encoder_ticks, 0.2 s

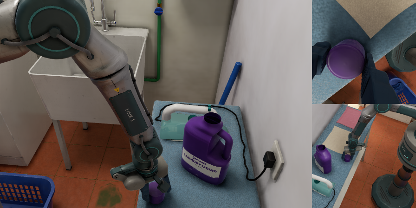R joints 23 69 95 0 16 -99, 531 -211 37, 1 0 -100, -97 23 -1, 58. Torso joints 430. Camera 257 -583 808, 48 59 -65, 77 -63 0
2308,2832,3123,2045,2229,920,58,430

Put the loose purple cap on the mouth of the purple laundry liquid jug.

2312,2772,3154,2048,2260,828,48,430
